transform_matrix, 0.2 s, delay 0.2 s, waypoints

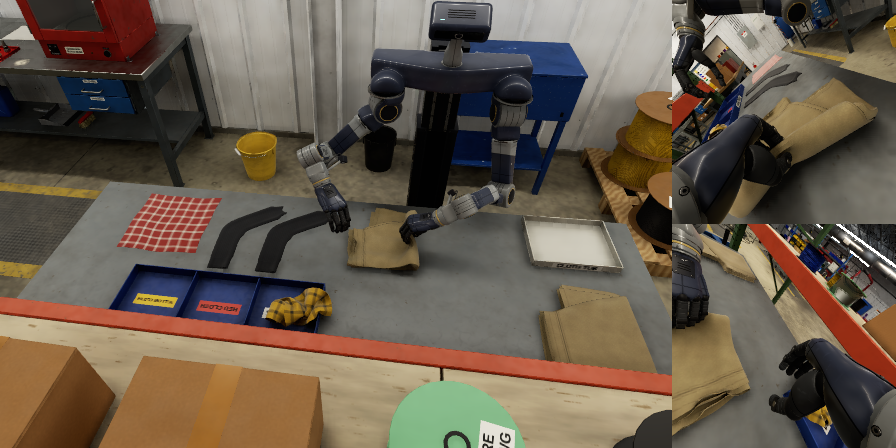R 479 -322 181, 13 11 -98, 76 63 17, 40, tips 15 19 124, 21 75 125, 4 74 125, -13 75 122, -28 77 109. L 381 -79 48, -1 -19 -98, 5 98 -19, 1, tips 18 -47 119, 18 -64 125, 4 -62 125, -12 -59 122, -28 -59 109. Base. Camera 1496 -173 1183, -71 -11 -70, -14 99 -2
right matrix: -0.640 0.757 0.130 0.479 0.769 0.630 0.113 -0.322 0.004 0.173 -0.985 0.181; gripper: 0.040; thumb: 0.015 0.019 0.124; index: 0.021 0.075 0.125; middle: 0.004 0.074 0.125; ring: -0.013 0.075 0.122; little: -0.028 0.077 0.109
left matrix: -0.999 0.047 -0.010 0.381 0.048 0.980 -0.192 -0.079 0.000 -0.193 -0.981 0.048; gripper: 0.001; thumb: 0.018 -0.047 0.119; index: 0.018 -0.064 0.125; middle: 0.004 -0.062 0.125; ring: -0.012 -0.059 0.122; little: -0.028 -0.059 0.109
base: 0.000 0.000 0.000

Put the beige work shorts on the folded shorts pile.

right matrix: -0.640 0.758 0.131 0.479 0.769 0.630 0.113 -0.322 0.003 0.173 -0.985 0.182; thumb: 0.015 0.019 0.125; ring: -0.012 0.074 0.121; little: -0.028 0.076 0.109
left matrix: -0.999 0.036 -0.013 0.382 0.038 0.959 -0.280 -0.089 0.002 -0.281 -0.960 0.098; gripper: 0.000; thumb: 0.020 -0.069 0.106; index: 0.020 -0.039 0.116; middle: 0.004 -0.052 0.120; ring: -0.013 -0.058 0.121; little: -0.028 -0.058 0.109
